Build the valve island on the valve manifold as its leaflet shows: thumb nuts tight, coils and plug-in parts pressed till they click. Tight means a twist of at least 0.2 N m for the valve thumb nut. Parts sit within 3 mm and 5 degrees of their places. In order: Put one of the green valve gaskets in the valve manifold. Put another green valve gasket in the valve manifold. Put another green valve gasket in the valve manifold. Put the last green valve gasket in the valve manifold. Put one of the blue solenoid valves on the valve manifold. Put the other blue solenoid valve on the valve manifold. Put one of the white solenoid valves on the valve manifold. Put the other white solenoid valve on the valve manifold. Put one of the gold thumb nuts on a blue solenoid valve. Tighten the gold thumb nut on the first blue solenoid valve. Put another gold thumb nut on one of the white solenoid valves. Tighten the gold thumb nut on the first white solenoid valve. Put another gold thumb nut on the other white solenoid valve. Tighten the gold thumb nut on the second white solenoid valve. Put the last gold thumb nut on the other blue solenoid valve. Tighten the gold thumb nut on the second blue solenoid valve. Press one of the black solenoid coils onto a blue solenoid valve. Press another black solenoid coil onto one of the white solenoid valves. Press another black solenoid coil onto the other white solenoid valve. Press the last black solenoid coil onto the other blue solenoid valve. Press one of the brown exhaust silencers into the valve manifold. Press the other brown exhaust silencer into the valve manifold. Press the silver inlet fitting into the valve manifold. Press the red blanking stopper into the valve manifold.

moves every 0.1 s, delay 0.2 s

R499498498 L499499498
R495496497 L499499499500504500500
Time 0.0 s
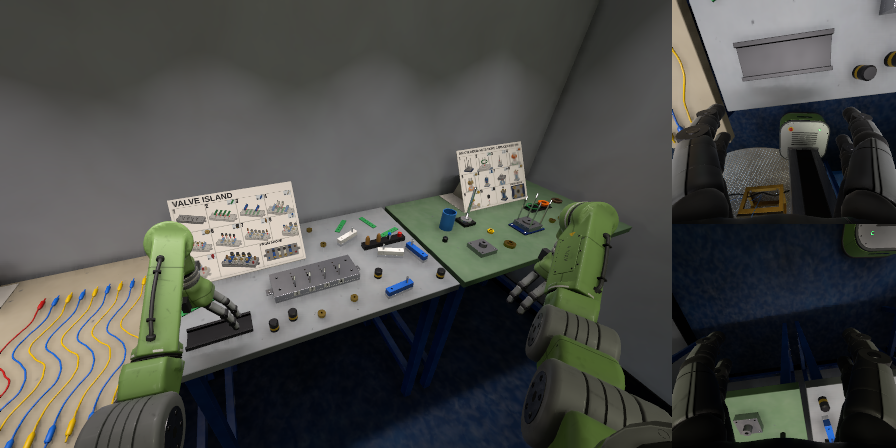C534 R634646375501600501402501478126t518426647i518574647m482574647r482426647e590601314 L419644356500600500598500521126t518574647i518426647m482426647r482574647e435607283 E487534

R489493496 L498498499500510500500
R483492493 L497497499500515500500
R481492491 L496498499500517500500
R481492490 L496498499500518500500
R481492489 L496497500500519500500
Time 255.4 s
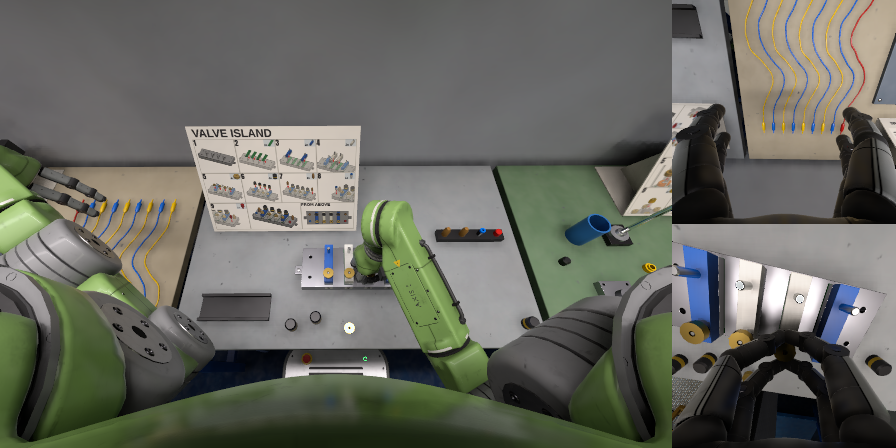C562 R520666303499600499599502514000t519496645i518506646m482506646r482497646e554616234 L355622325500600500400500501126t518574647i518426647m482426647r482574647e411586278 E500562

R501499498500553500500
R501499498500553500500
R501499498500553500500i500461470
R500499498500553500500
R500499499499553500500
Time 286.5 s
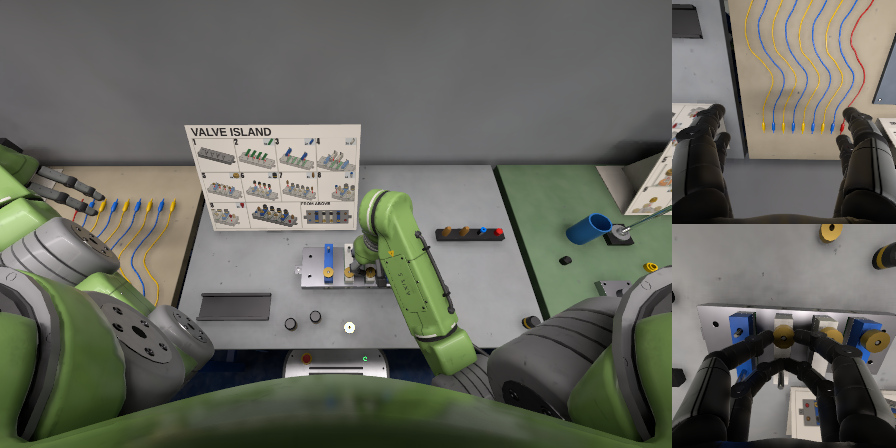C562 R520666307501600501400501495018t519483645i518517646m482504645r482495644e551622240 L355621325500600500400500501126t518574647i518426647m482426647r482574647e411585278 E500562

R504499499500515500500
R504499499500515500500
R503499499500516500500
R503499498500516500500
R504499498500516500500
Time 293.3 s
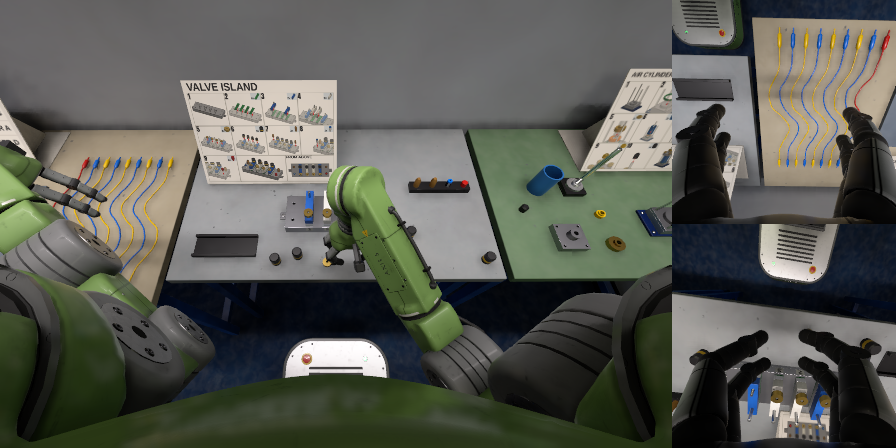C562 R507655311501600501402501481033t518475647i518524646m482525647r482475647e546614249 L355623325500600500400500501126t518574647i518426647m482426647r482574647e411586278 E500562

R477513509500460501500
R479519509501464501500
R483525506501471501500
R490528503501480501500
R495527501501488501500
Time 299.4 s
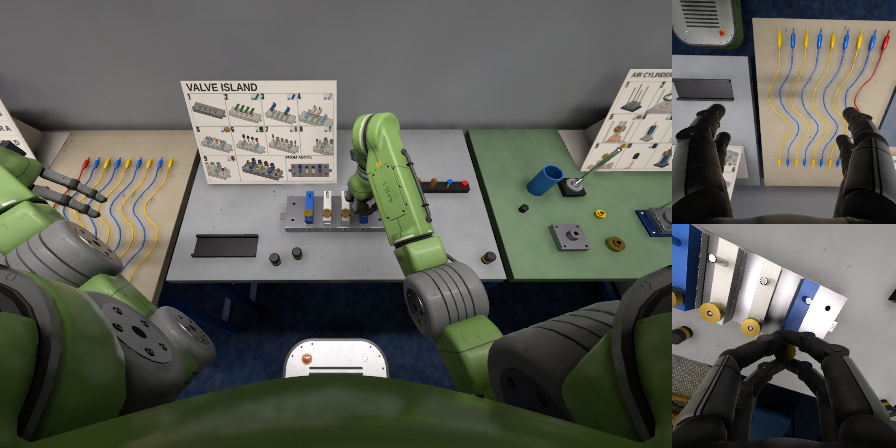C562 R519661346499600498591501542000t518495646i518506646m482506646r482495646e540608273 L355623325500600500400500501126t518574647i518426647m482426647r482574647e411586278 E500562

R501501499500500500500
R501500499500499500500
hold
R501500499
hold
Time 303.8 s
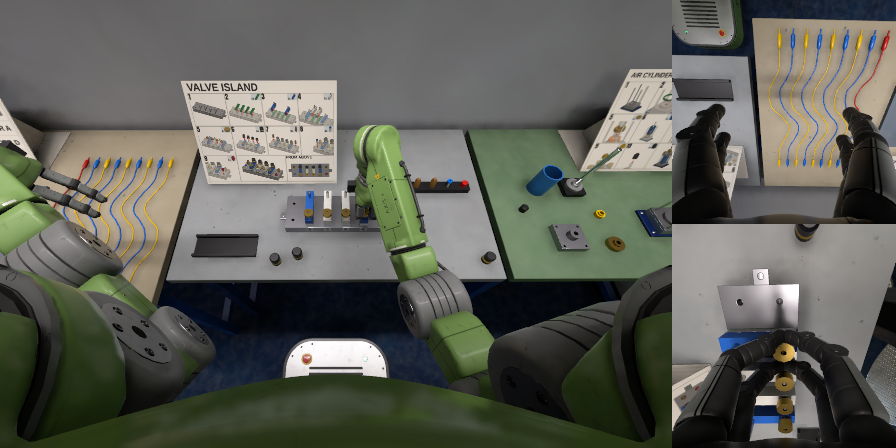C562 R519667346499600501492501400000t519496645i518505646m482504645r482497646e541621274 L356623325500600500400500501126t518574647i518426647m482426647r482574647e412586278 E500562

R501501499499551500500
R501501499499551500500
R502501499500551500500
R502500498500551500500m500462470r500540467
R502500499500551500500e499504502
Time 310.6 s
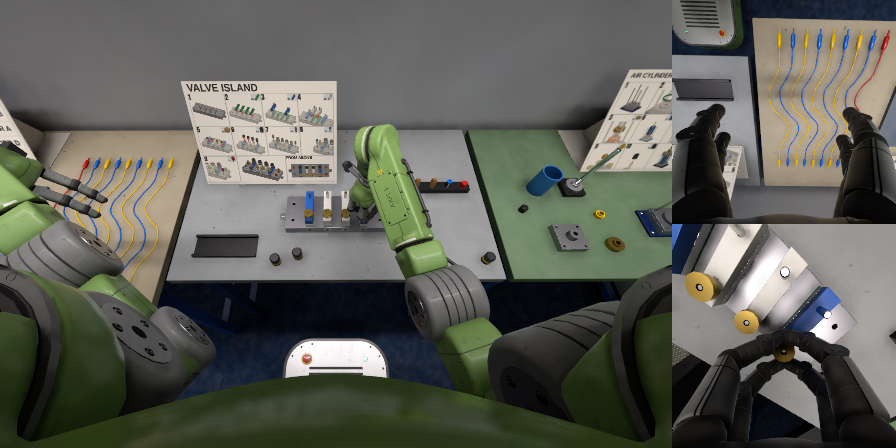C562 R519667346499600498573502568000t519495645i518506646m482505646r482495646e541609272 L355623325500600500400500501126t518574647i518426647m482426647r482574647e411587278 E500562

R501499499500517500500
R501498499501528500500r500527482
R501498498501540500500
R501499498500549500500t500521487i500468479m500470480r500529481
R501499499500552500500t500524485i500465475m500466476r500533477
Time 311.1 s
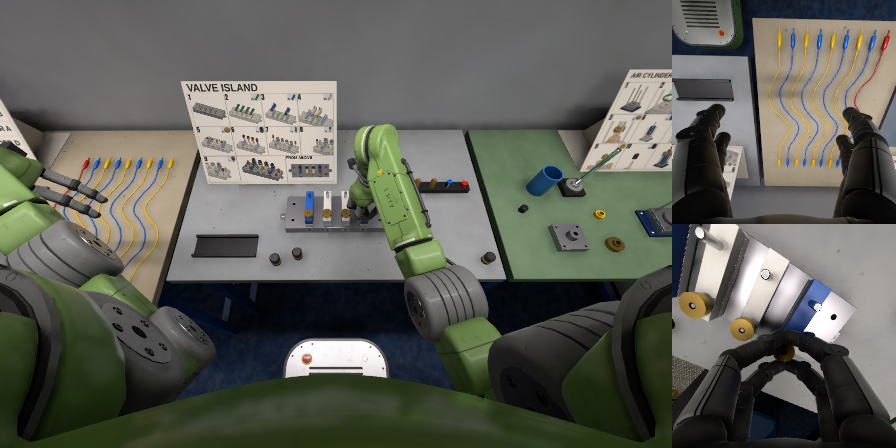C562 R519667346499600499588501547000t519496645i518506646m482504645r482497645e541610272 L355623325500600500400500501126t518574647i518426647m482426647r482574647e411587278 E500562

R501499499500553500500t500527482i500462471m500462471r500536473
R501498499500554500500t499528481i500460469m500461469r500537471
R501498499500553500500
R501499499500553500500
R501499499500553500500
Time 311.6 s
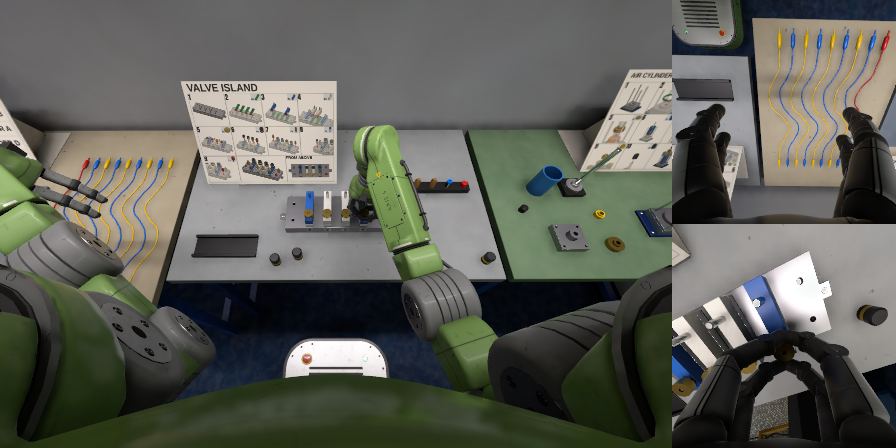C562 R519667346499600500588501453000t519496645i518505646m482504646r482497644e541615272 L355623325500600500400500501126t518574647i518426647m482426647r482574647e412587278 E500562

R501499499500553500500
R501499498500553500500
R501499499500553500500
R501499499500553500500
R501499498500554500500
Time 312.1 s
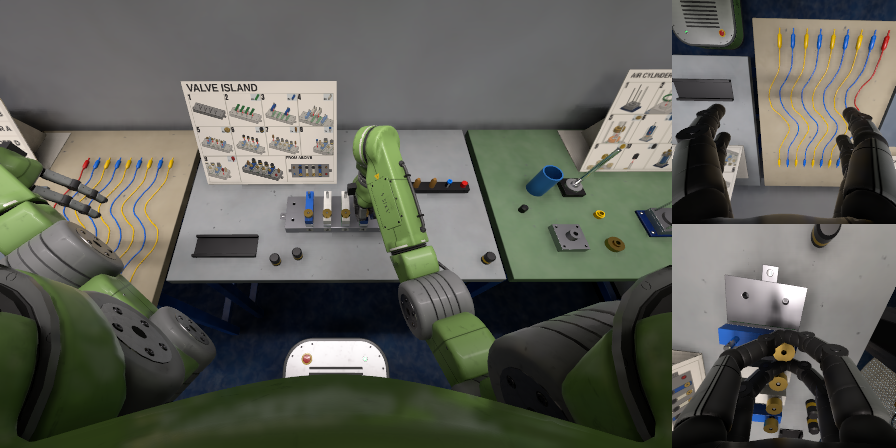C562 R519667346499600501507501400000t519496645i518505646m482505646r482498644e541620273 L355623325500600500400500501126t518574647i518426647m482426647r482574647e412587278 E500562

R501499498500553500500r500535472
R501499499500553500500
R501498498500553500500
R501498498500553501500m500459467
R501499499500553501500
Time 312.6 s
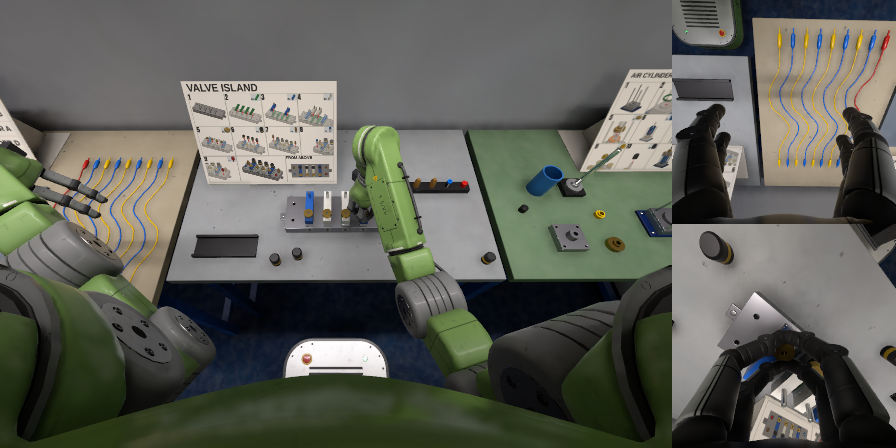C562 R519667346501600502419501441000t519496645i518505646m482506647r482499644e540625274 L355623325500600500400500501126t518574647i518426647m482426647r482574647e411587278 E500562

R501499499500553500500e499502504
R501499498500553500500
R501499499500553500500
R501499499500553501500
R501498499500553501500
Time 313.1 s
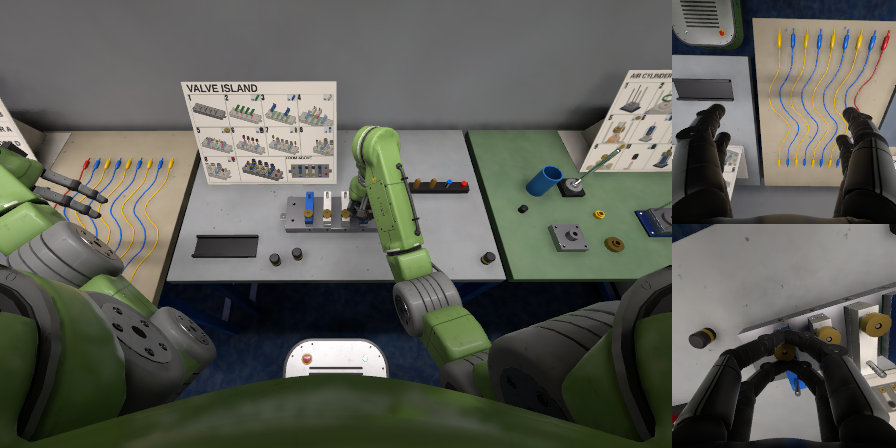C562 R519668346502600501407501537000t519496645i518505646m482506647r482500643e540628275 L355624325500600500400500501126t518574647i518426647m482426647r482574647e411587278 E500562

R501499499500553500500
R500499499500554500500
R500498499500552500500r500534473
R501499499500546500500
R501499499500537500500
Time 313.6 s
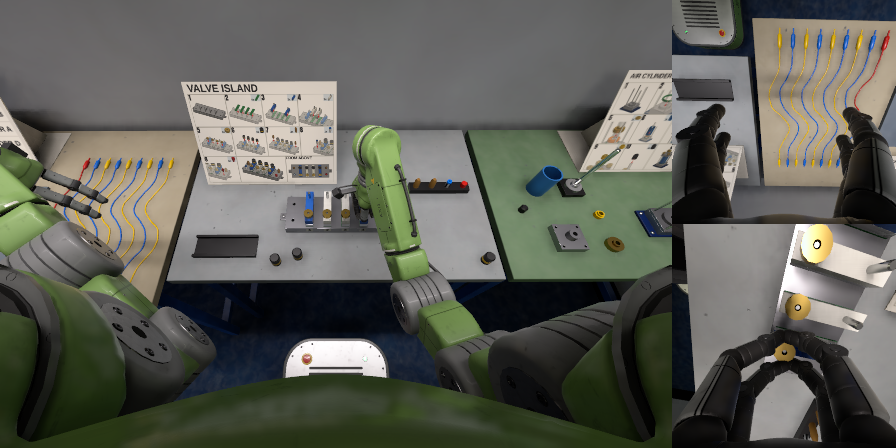C562 R519668346501600499482501598000t519496645i518505646m482507647r482500643e540632277 L355624325500600500400500501126t518574647i518426647m482426647r482574647e411587278 E500562

R501498499500522500500
hold
Rt500523486i500466477m500463474r500528481
R501499499t500520489i500470481m500467478r500524485
hold
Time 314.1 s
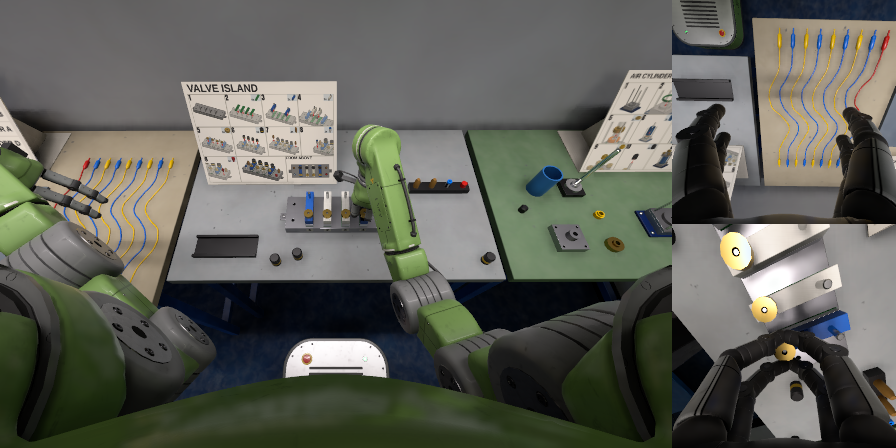C562 R519668346501600498537501593000t519496645i518505646m482507648r482500643e540632277 L355624325500600500400500501126t518574647i518426647m482426647r482574647e412587278 E500562

Rt499520488r500524484
Ri500470481r500524485
R501498499501499500500t499513493i500479488m500475485r500515491
R501496499501497500500t500499498i500496496m500493494r500498499
R501496499500492500500t500489501i500509500m500507498r500485503
R501496499500484500500t500489501i500511501m500511500r500484503
R501498499500468500500i500510502m500513503r500485504
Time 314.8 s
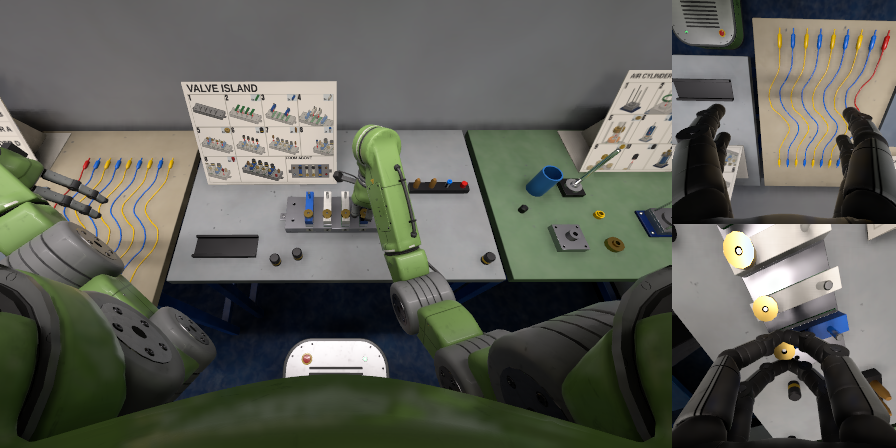C562 R519667346501600499533500595000t519493645i518506645m482505645r482498643e539632276 L355624325500600500400500501126t518574647i518426647m482426647r482574647e411587278 E500562

R501499499500454500500m500506501
R501499499500447500500m500502500r500498500
R501500499500445500500
R501500499500446500500m500499500r500501500
R501500499500446500500
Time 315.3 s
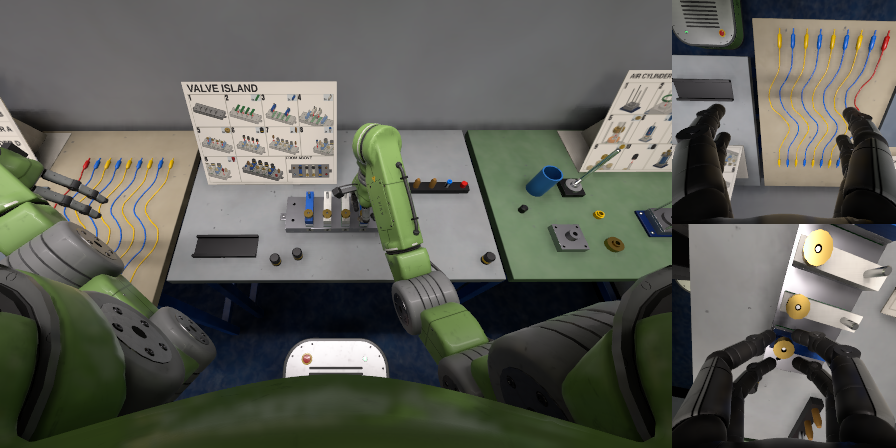C562 R519666346501600500459501591017t519484647i518516647m482517646r482483647e540629276 L355624325500600500400500501126t518574647i518426647m482426647r482574647e412587278 E500562

R501499498500445500500
R501499499500445500500
R501499499500445500500
R501499499500446500500
R501500499501446500500
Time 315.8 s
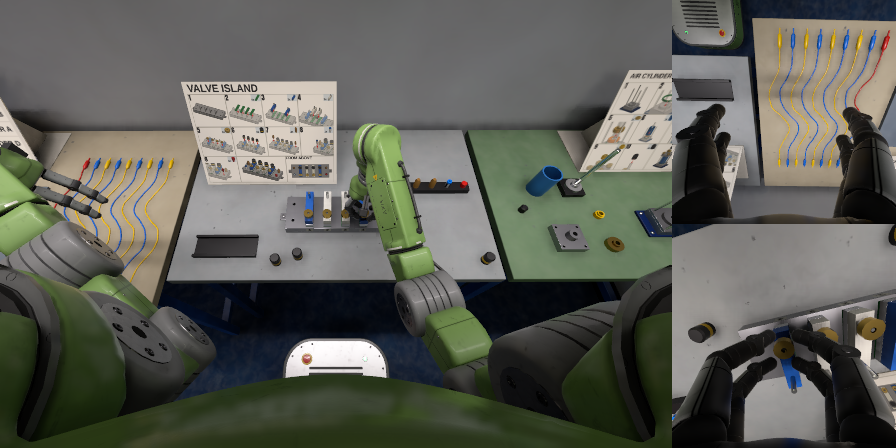C562 R519666346501600501401501511017t519484647i518517647m482516646r482483647e540625275 L355624325500600500400500501126t518574647i518426647m482426647r482574647e411587278 E500562

R501500499501445500500
R501499498500445500500
R501499499500446500500
R501499499500446500500
R501499499501446500500
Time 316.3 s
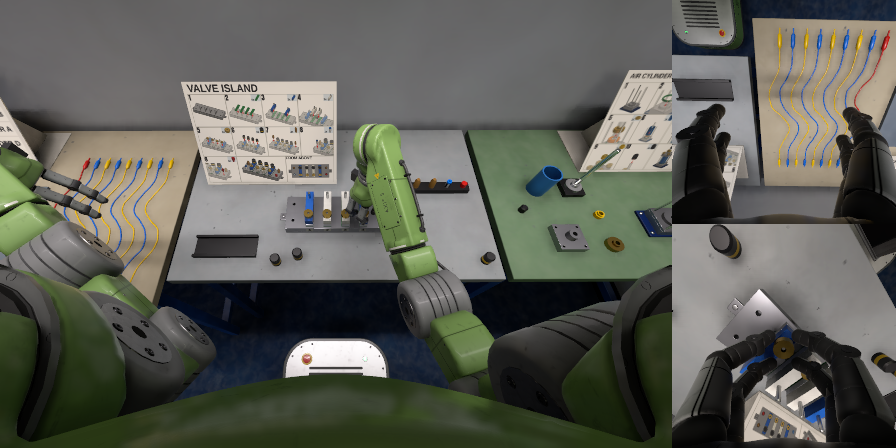C562 R519666346499600501441501420017t519484647i518517647m482516646r482483647e540621274 L355624325500600500400500501126t518574647i518426647m482426647r482574647e411587278 E500562

R501500499501445500500
R501500499500445499500
R501499499500445500500
R501499499500446500500
R501499499501446500500
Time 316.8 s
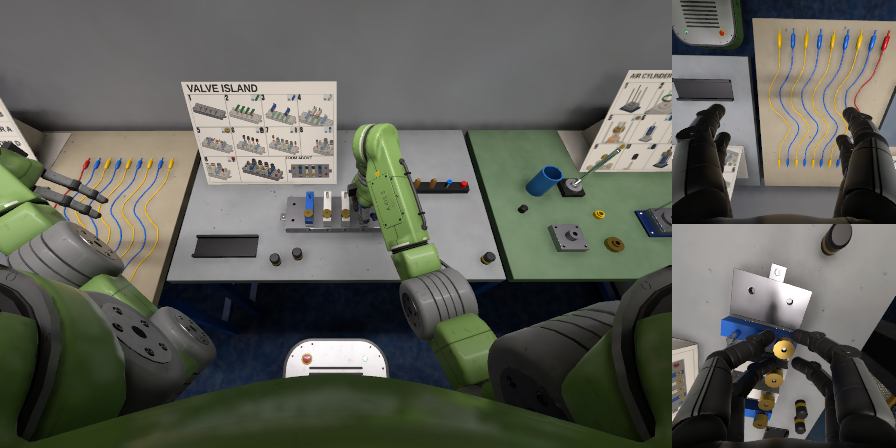C562 R519666346499600500539501408017t519484647i518517647m482516646r482483647e541616273 L355624325500600500400500501126t518574647i518426647m482426647r482574647e411587278 E500562

R501499499501445500500
R501500498500445500500
R501500498500446500500
R501500499500446500500
R501501499500446500500e500496501
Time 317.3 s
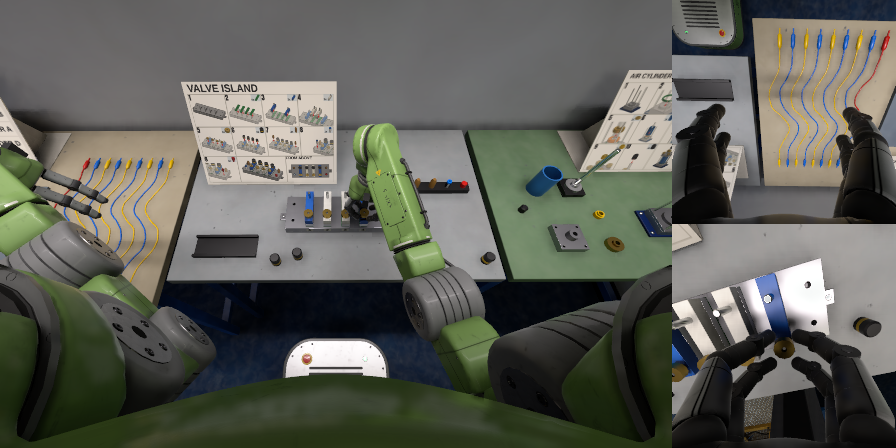C562 R519666346499600499599501487017t519484647i518517647m482516646r482483647e541612272 L355624325500600500400500501126t518574647i518426647m482426647r482574647e411587278 E500562

R501502499500453500500
R501502499500463500500
R501500499500478500500
hold
hold
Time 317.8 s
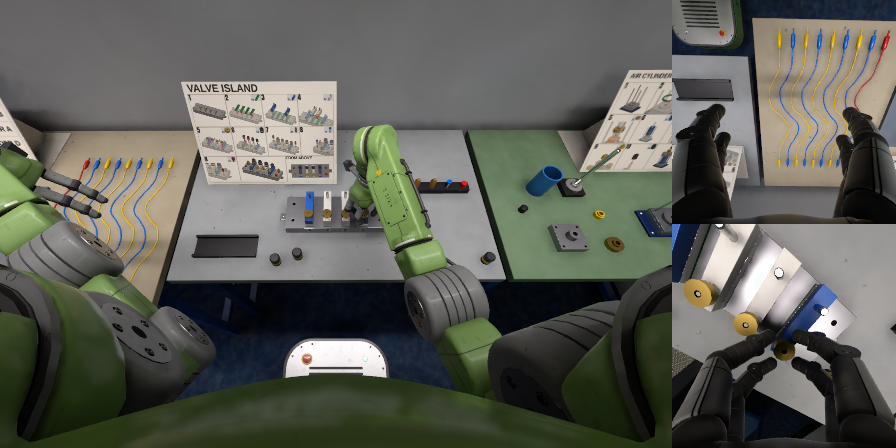C562 R519667346500600499575501566017t519484647i518517647m482516646r482483647e541609272 L355624325500600500400500501126t518574647i518426647m482426647r482574647e411587278 E500562

hold
Rt500505500i500495500m500496500r500505500
hold
Rt500505500i500494500m500495500r500506500
Rt500505500i500494500m500495500r500506500
Rt500505500i500494500m500495500r500506500
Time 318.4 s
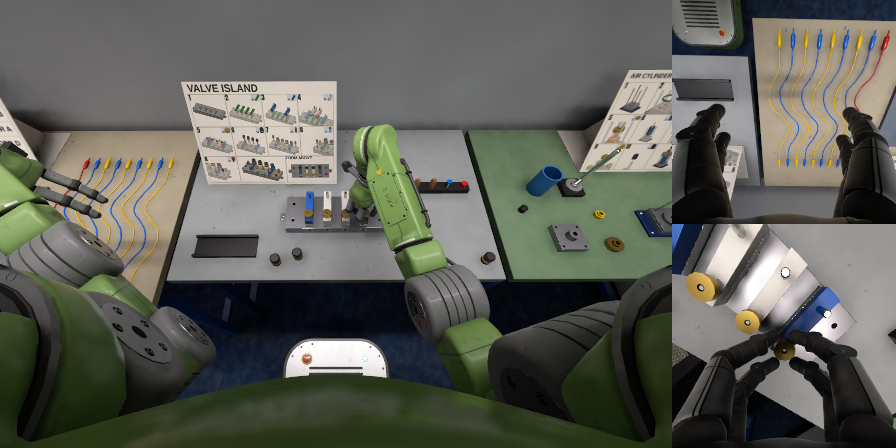C562 R519667346500600499574501568009t519488647i518513647m482513646r482487647e541609272 L355624325500600500400500501126t518574647i518426647m482426647r482574647e411587278 E500562

Rt500505500i500494500m500495500r500506500
R501500499500501501500t500504500i500499499m500495500
R501500499500504501500t500505498i500491496m500493497r500508496
R501501499500512500500t500515492i500477488m500479489r500522488
R501501499500523500500t500522487i500467479m500469480r500532479
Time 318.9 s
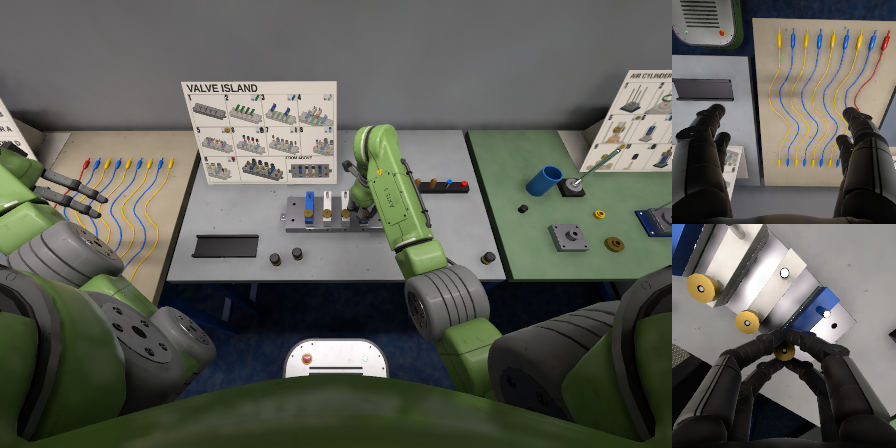C562 R519667346499600499575501566000t519494647i518508647m482507647r482493648e541609272 L355624325500600500400500501126t518574647i518426647m482426647r482574647e411587278 E500562

R501500499500534500500t500522487i500467479m500469480r500532479
R501500499500545500500
R500500499500551500500t499523486i500466478m500468479r500532478
R501500499500553500500t499525484i500463474m500464475r500536474
R501500499500553500500t499528481i500460470m500461471r500539470
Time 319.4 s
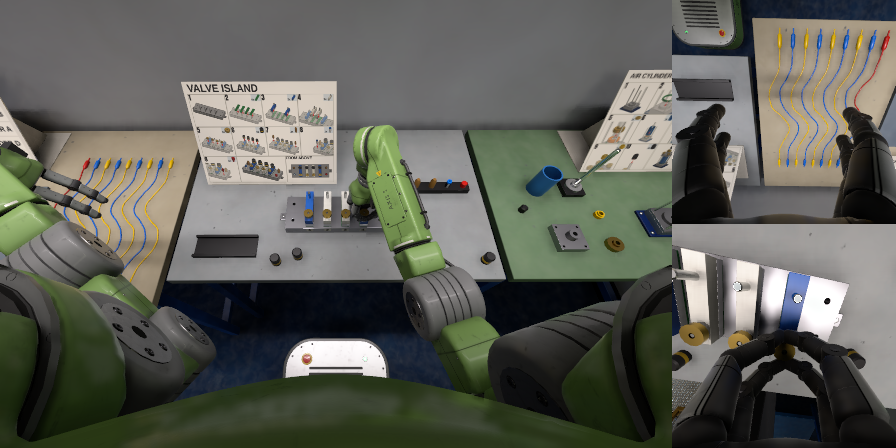C562 R519668346499600499599501512000t519496646i518505646m482506646r482496646e541612272 L355624325500600500400500501126t518574647i518426647m482426647r482574647e411587278 E500562

R501500499500553500500t500529480i500459468m500460469r500540468
R501500498500553500500
R501500498500554500500
R501500498500554500500
R500500499500553500500
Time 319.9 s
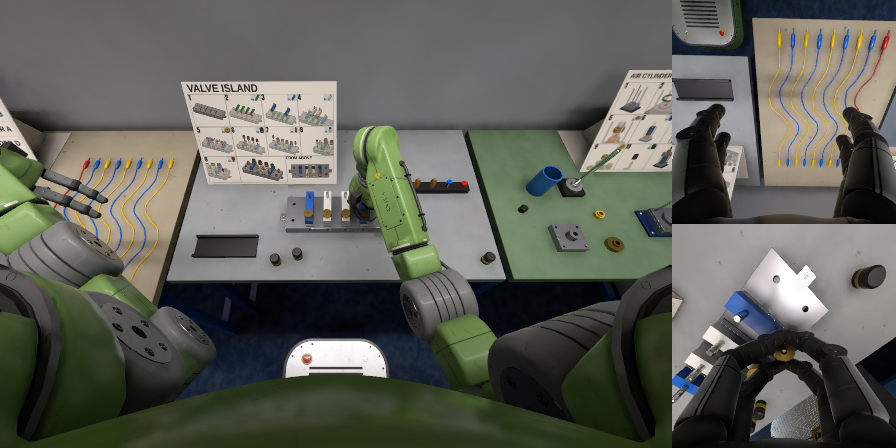C562 R519668346499600500563501422000t519497645i518503645m482506646r482497646e541617272 L355624325500600500400500501126t518574647i518426647m482426647r482574647e411587278 E500562

R500499499500553501500
R501499499500553501500
R501500499500553500500
R500499499500553500500
R500499499499553500500
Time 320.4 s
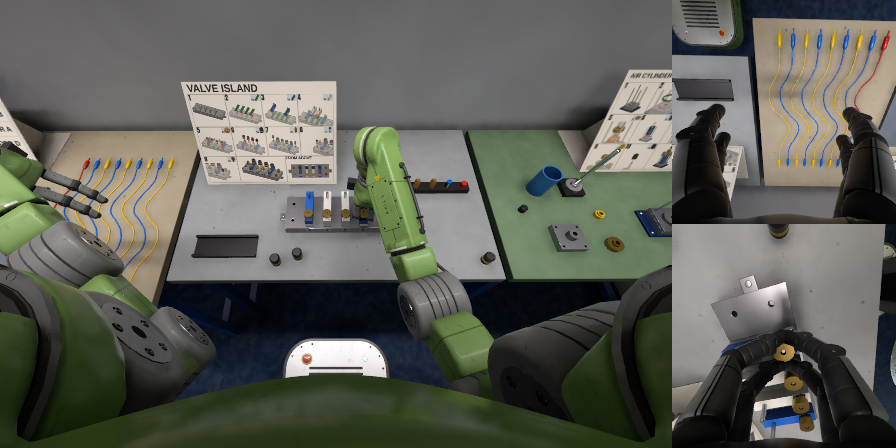C562 R519668346499600502477501403000t520497645i518503645m482506646r482497646e540622273 L355624325500600500400500501126t518574647i518426647m482426647r482574647e411587278 E500562

R501500499499553500500
R501500499500553500500i500460468
R501499499500553501500
R501499499500553501500
R501500499500553500500e499504502
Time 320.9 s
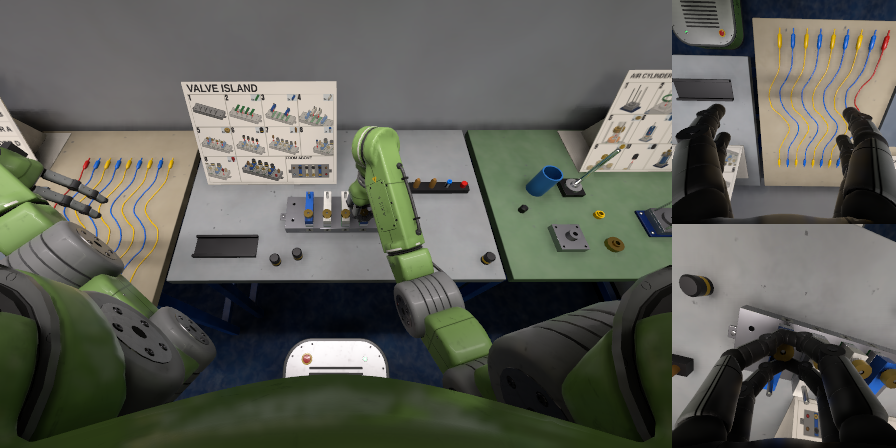C562 R519668346501600501403501477000t520498645i518503646m482506646r482497646e540626274 L355624325500600500400500501126t518574647i518426647m482426647r482574647e411587278 E500562

R501499499500553500500
R501499498500553500500t498527481e499500502
R501499498499553501500e500498502
R501499498500553501500i500459467e500499502
R501500498500553500500e500500501
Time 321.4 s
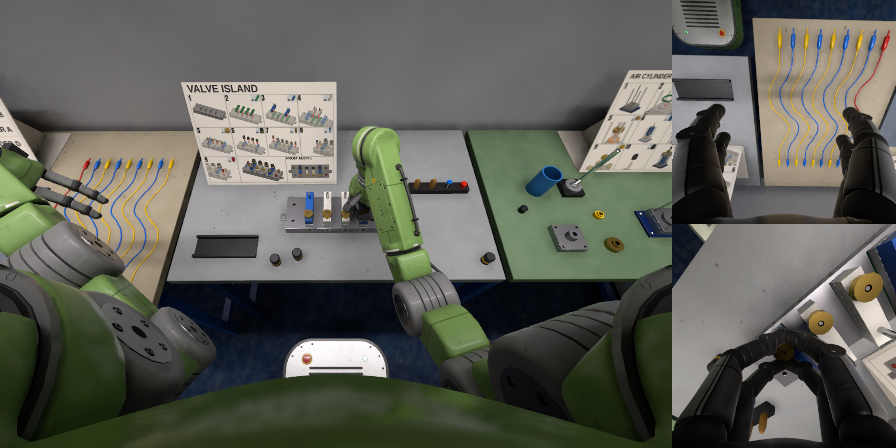C562 R519668346501600500429501570000t520498645i518505647m482506646r482497646e540629275 L355624325500600500400500501126t518574647i518426647m482426647r482574647e411588278 E500562

R500499498500553500500i500458466
R500499498500550500500
R500499499500543500500
R500499499500530501500t498524483
R500499499500513501500
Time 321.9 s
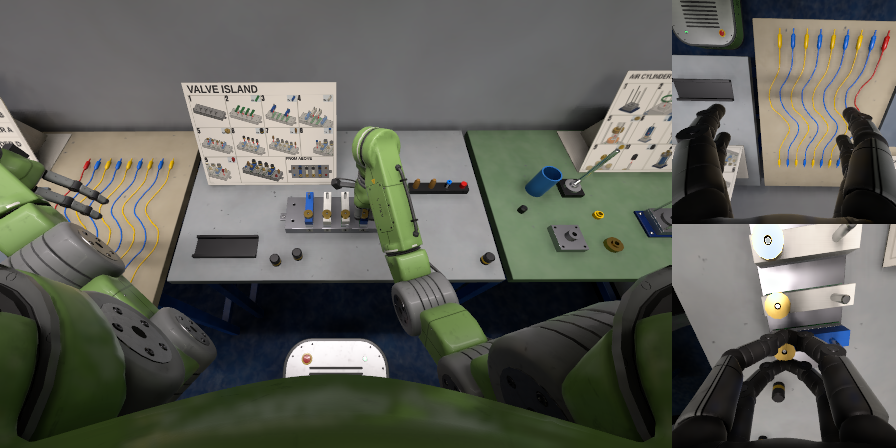C562 R519668346501600499518501598000t520500643i518505647m482505645r482498645e540630276 L355624325500600500400500501126t518574647i518426647m482426647r482574647e411588278 E500562

R500499499500503500500
hold
Ri500457465
Rt499520487i500460469m500464474r500534474
R501497499501498500500t499506495i500477484m500481488r500516488
R501496499501494500500t499490502i500500496m500503499r500493500
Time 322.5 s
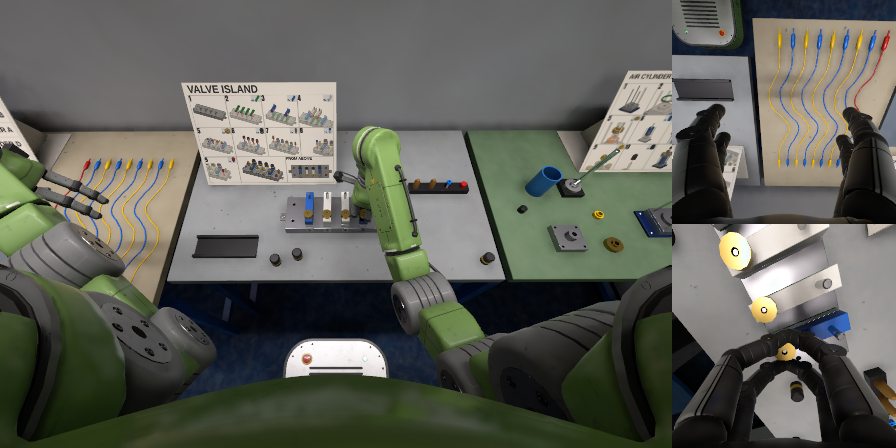C562 R519669346500600499537501593000t520500643i518507648m482505645r482499645e539631276 L355624325500600500400500501126t518574647i518426647m482426647r482574647e411588278 E500562

R500496499500488500500t499484504i500509499m500511501r500485502
R500496499500476499500i500509500m500512502r500485503
R501498499500459499500i500508501m500512503r500487503
R502499499500449500500m500505501r500495501
R502500499500446500500i500501500m500501500r500499500
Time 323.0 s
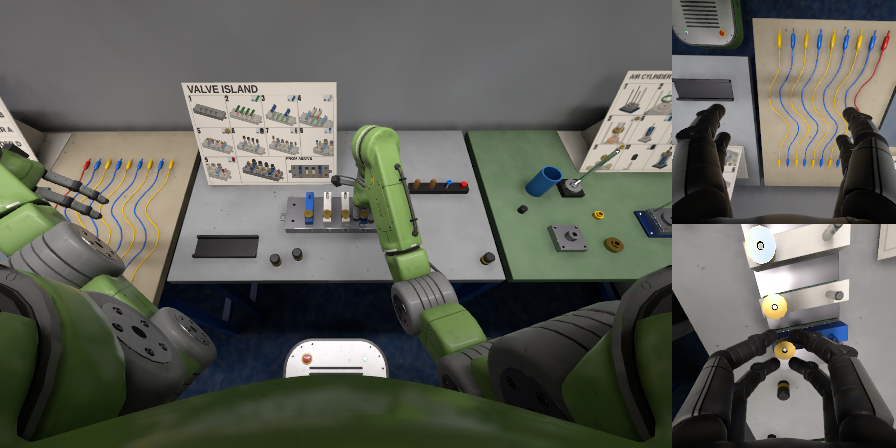C562 R519667346501600499509500600014t519485647i518515647m482514646r482485646e540630276 L355624325500600500400500501126t518574647i518426647m482426647r482574647e411588278 E500562

R502500500500445500500
R501500499500445500500
R501499499500446500500
R501499499500445500500
R501499499500445500500
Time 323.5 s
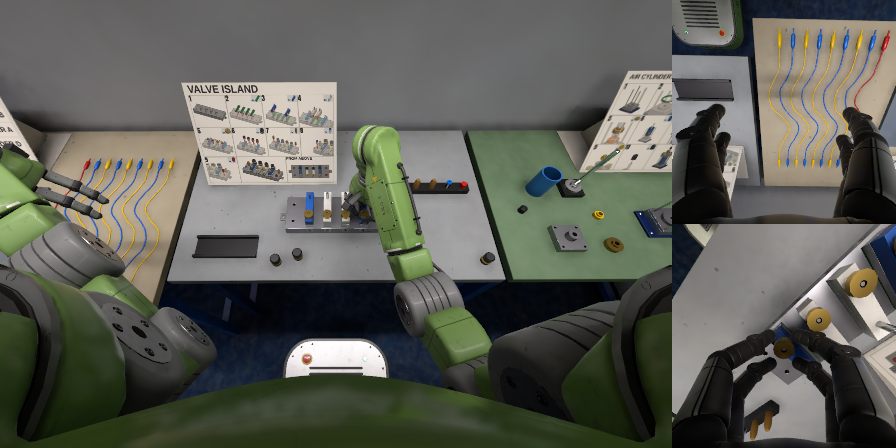C562 R519667346501600501419501559017t519484647i518517647m482517647r482483647e540626275 L355624325500600500400500501126t518574647i518426647m482426647r482574647e411588278 E500562

R501500499500446499500
R501500499500446499500
R501499498500445500500
R501499498500445500500
R501500499500446500500
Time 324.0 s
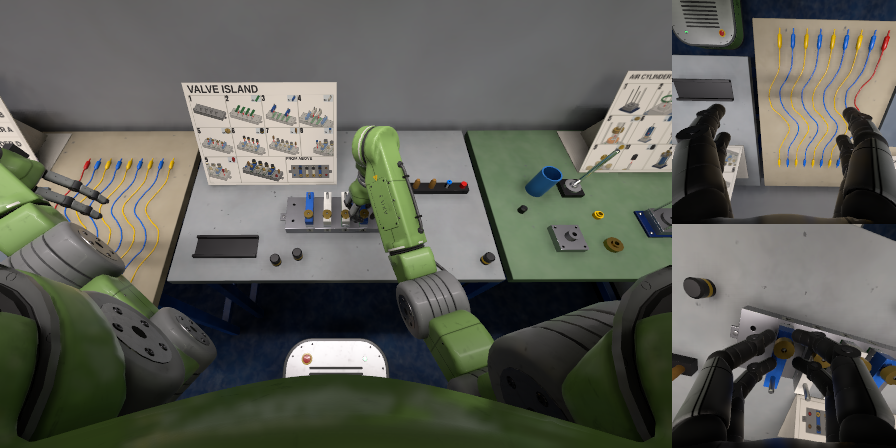C562 R519667346501600501408501460017t519484647i518517647m482517647r482483647e540622274 L355624325500600500400500501126t518574647i518426647m482426647r482574647e412588278 E500562

R501499499500445500500
R501499499500445500500
R501500499500445500500
R501500499500446500500
R501499499500446500500
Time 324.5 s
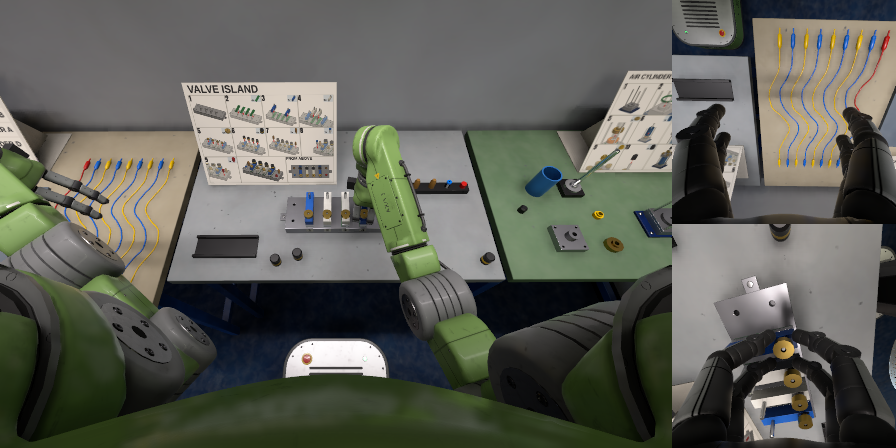C562 R519667346499600501489501401017t519484647i518517647m482517647r482483647e541618273 L355624325500600500400500501126t518574647i518426647m482426647r482574647e411588278 E500562

R501499499500445500500
R501500499501445500500
R501500499500446500500
R501499499500446500500
R501499499500445500500
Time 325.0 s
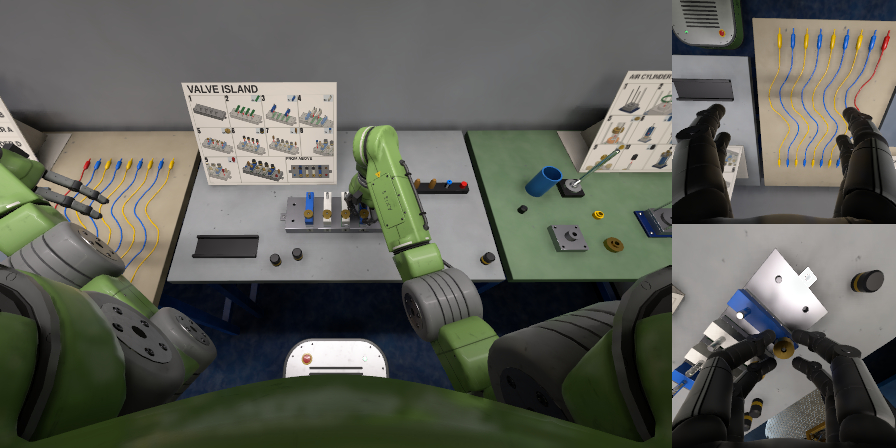C562 R519667346499600500580501440017t519484647i518517647m482517647r482483647e541613272 L355624325500600500400500501126t518574647i518426647m482426647r482574647e411588278 E500562

R501500499500445500500
R501501499500445500500e500501500
R501501499500449500500
R501501499500457500500
R501501499500470500500
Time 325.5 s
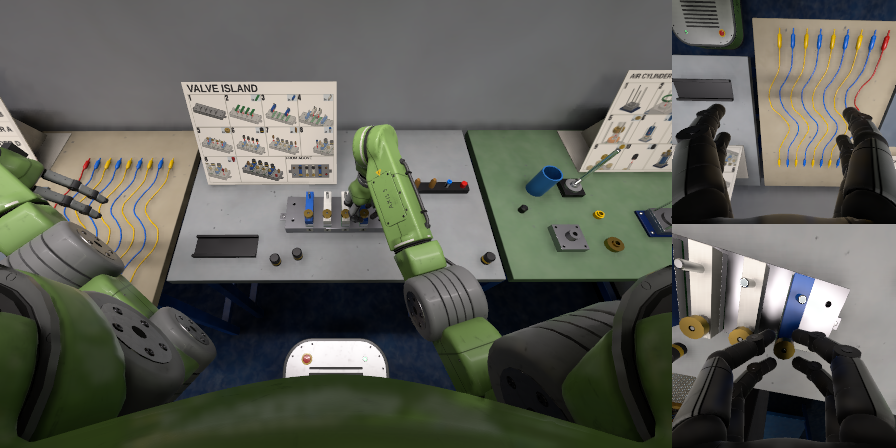C562 R519667346500600499592500538017t519484647i518517647m482517647r482483647e541609272 L355623325500600500400500501126t518574647i518426647m482426647r482574647e411587278 E500562

R501501498500487501500
hold
R501499499500500500500
hold
hold
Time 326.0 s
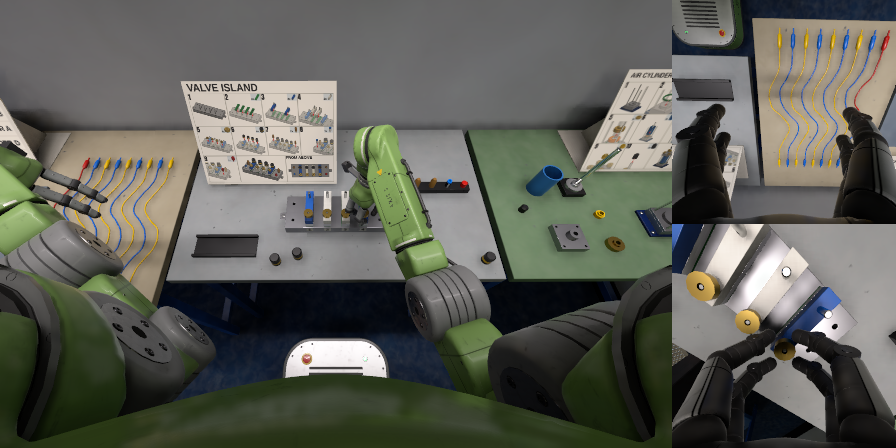C562 R519667346500600499573501568017t519484647i518517647m482517647r482483647e541608272 L355623325500600500400500501126t518574647i518426647m482426647r482574647e411587278 E500562

Rt500506500i500495500m500495500r500505500
hold
Rt500506500i500495500m500495500r500505500
Rt500506500i500495500m500495500r500505500
Rt499506500i500495500m500495500r500505500
Ri500494500m500495500r500505500
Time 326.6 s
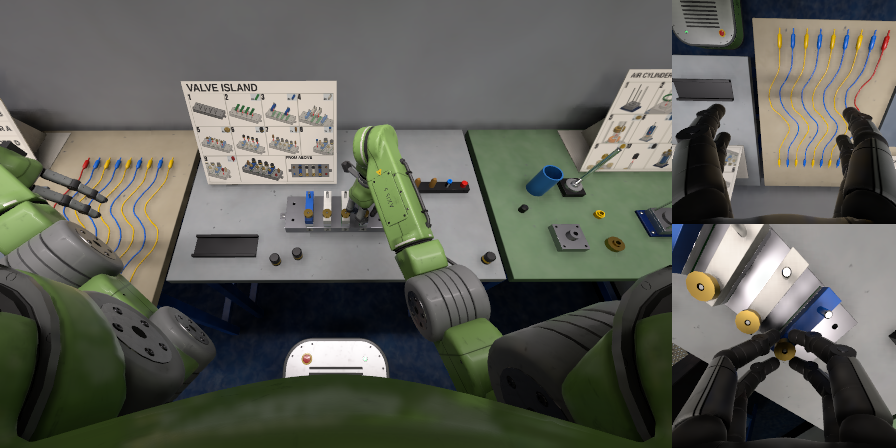C562 R519667346500600499573501568007t519490647i518512647m482513647r482487647e541608272 L355623325500600500400500501126t518574647i518426647m482426647r482574647e411587278 E500562

R501500499500502500500i500494500m500494500r500506500
R501500499500504500500t500508496i500490496m500491496r500509496
R501500499500512500500t500515492i500480489m500480490r500519490
R501500499500523500500t500520489i500473483m500473484r500526484
R501500499501534500500t500523486i500468479m500469479r500530480
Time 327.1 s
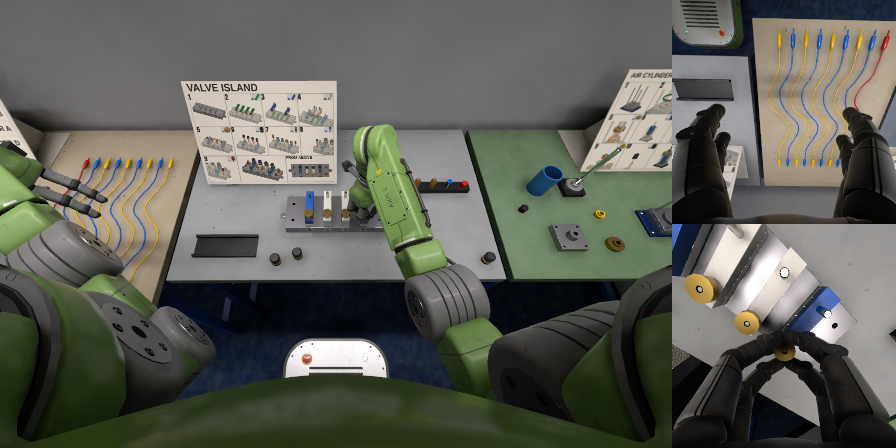C562 R519667346500600499575501566000t518494647i518507648m482507647r482494647e541609272 L355623325500600500400500501126t518574647i518426647m482426647r482574647e412587278 E500562

R501500499501545500500
R501499499500551501500t500524485i500467478m500468478r500531479
R501499499500553501500t500527483i500464474m500465475r500535475
R501499499500553500500t500529480i500460469m500462470r500538471
R501499499500553500500t500530479i500459468m500460469r500539469
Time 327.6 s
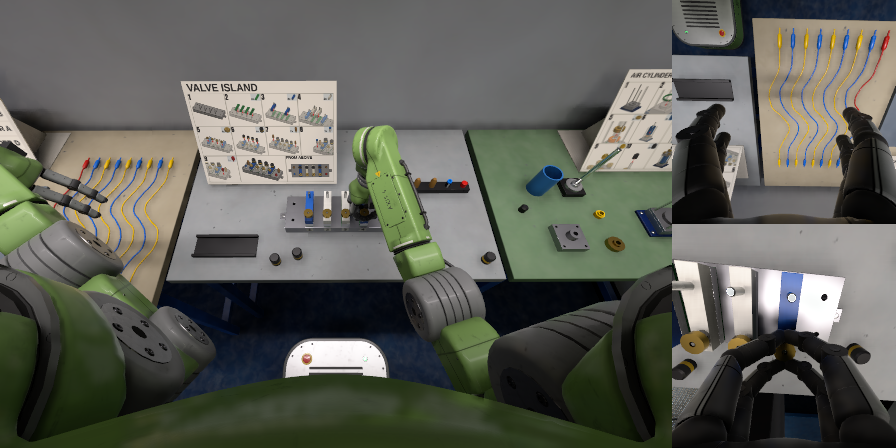C562 R519667346499600499600501502000t519496646i518506646m482505646r482495645e541612272 L355623325500600500400500501126t518574647i518426647m482426647r482574647e411587278 E500562

R501499499500553500500
R501499498500554500500
R501499498500553500500
R501499499500553500500r500537471
R501499499500553500500
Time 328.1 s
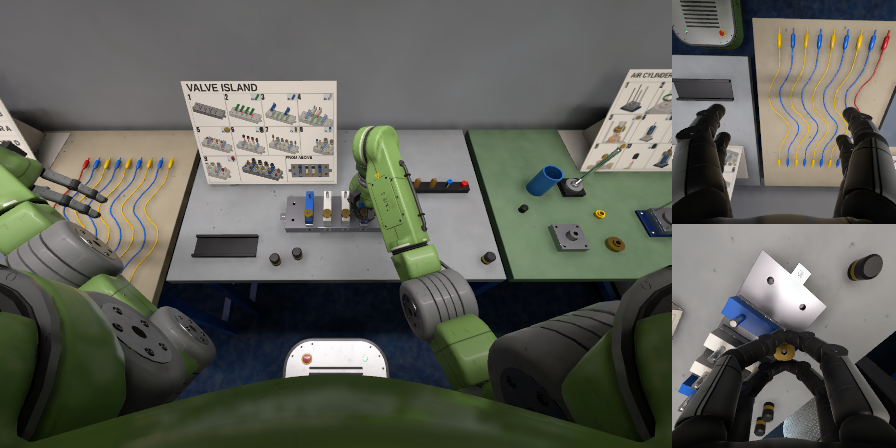C562 R519668346499600501555501416000t519497646i518506646m482504645r482497645e541617273 L355623325500600500400500501126t518574647i518426647m482426647r482574647e411587278 E500562

R501499498500553500500
R501499498500553500500
R501499499500554500500
R501499499500553500500
R501499498501553500500
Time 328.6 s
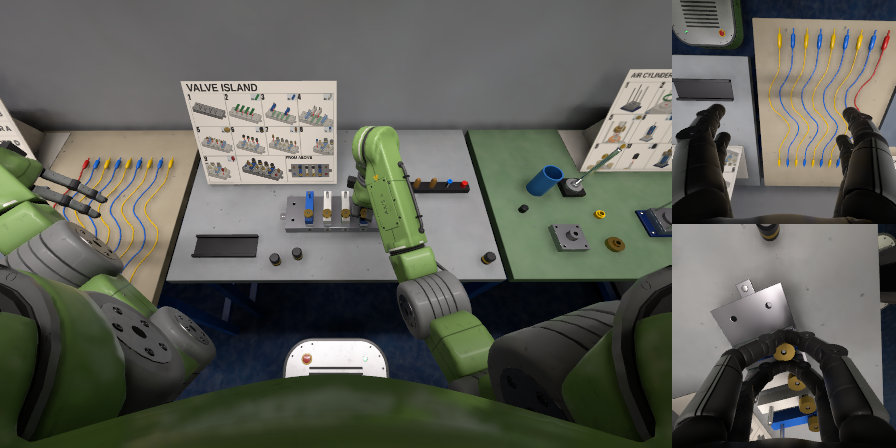C562 R519667346500600501459501409000t519497646i518506646m482504646r482498644e540622273 L355623325500600500400500501126t518574647i518426647m482426647r482574647e412587278 E500562

R501499498501553500500m500460468
R500499498500553501500
R501499498500553501500
R501499499500553501500
R500499499500553500500e499501503
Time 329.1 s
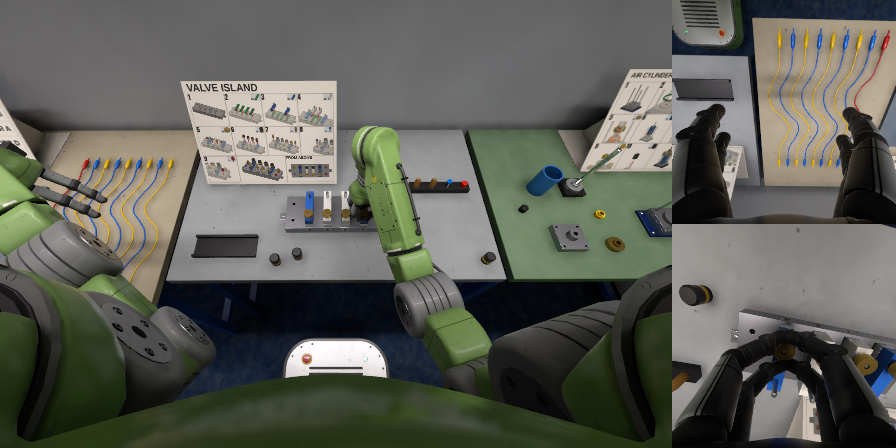C562 R519668346501600502401502487000t519497646i518506646m482504646r482498644e540627274 L355623325500600500400500501126t518574647i518426647m482426647r482574647e411587278 E500562

R500499499500553500500e500497502
R501499499500553501500
R501499499500553501500m500459467
R500499499500553500500
R500499499500553500500
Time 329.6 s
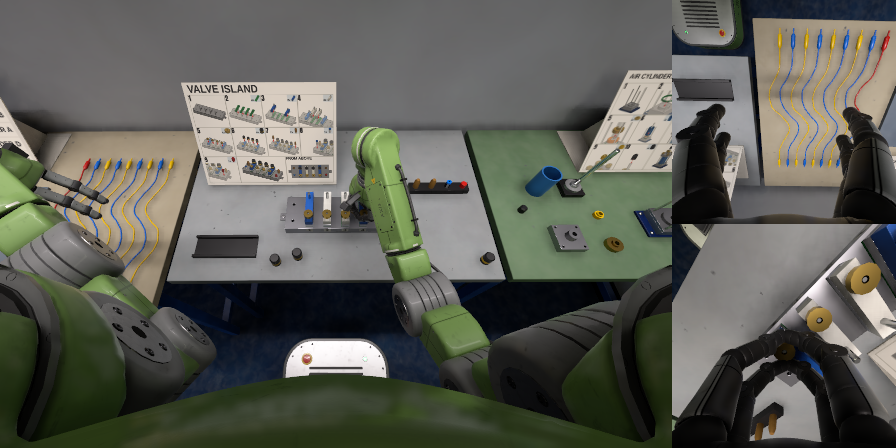C562 R519668346501600500436501577000t519497646i518506646m482505646r482499644e540629275 L355624325500600500400500501126t518574647i518426647m482426647r482574647e411587278 E500562

R501499499501550500500
R501499499501543500500r500535473
R501499499500529500500
R501499499500513500500
Rm500458466
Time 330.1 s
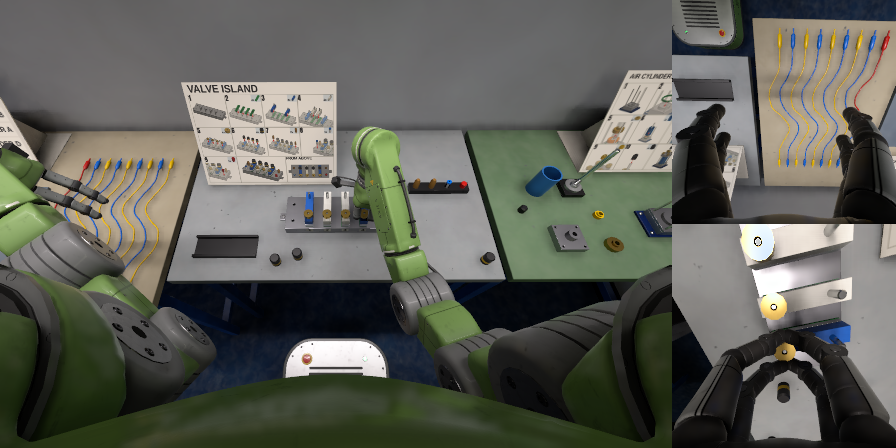C562 R519668346501600499525500597000t519497646i518506646m482507647r482499643e539633276 L355624325500600500400500501126t518574647i518426647m482426647r482574647e411587278 E500562

Rt499525484i500465475m500463473r500529480
Rt499522487i500469480m500467478r500525484
R501498499t499519489i500472483m500470481r500521487
R501497500500499501500t500507495i500486492m500484490r500507495
R501497500500495501500t500493499i500504498m500502497r500491501
R500496499500489500500t500488500i500511500m500510500r500484503
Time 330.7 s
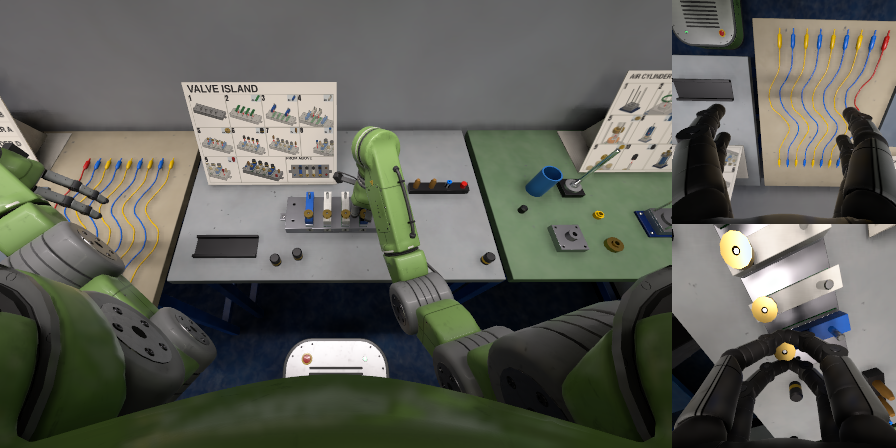C562 R519668346501600499536500593000t519496646i518506646m482508648r482499643e539633277 L355624325500600500400500501126t518574647i518426647m482426647r482574647e412587278 E500562

R500496499500476500500m500513502r500485504
R500498498500460500500i500508502m500510502r500487503
R501499499500449500500i500503501m500504501r500495501
R502500499500446500500m500501500r500499500
R502500499500446500500r500501500
